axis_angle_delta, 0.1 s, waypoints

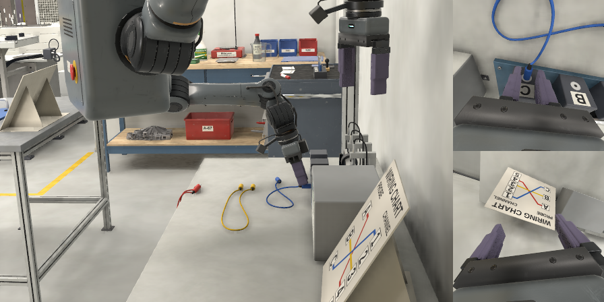R 389 -367 453, 0 0 -100, 0 100 0, 94. L 587 237 67, 27 -16 -95, 47 88 -1, 28. Base. Camera -266 -1352 643, 35 90 -26, 93 -37 -3

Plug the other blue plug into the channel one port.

right position: -0.1 0.0 0.0
left position: -1.2 1.0 2.0; rotation: -0.04 -0.31 0.95 6.5
base: 0.0 0.0 0.0
